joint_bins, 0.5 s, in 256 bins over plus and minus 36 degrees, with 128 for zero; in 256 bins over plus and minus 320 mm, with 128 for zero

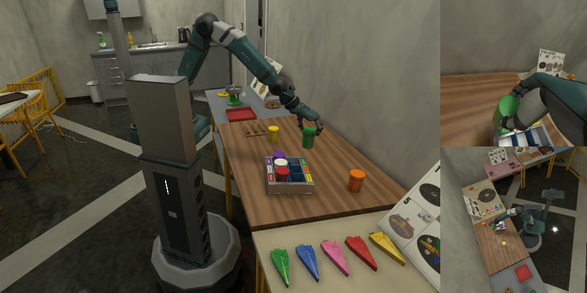R joints 86 21 113 4 28, 133 -570 195, 29 -11 -95, -31 -95 1, 46, tips 14 14 124, 21 75 125, 4 76 125. Torso joints 641. Base. Camera -888 -645 691, 78 38 -50, 41 -91 -6

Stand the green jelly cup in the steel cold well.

144 112 163 110 128 84 128 128 128 128 128 128 128 128 128 128 128 128 128
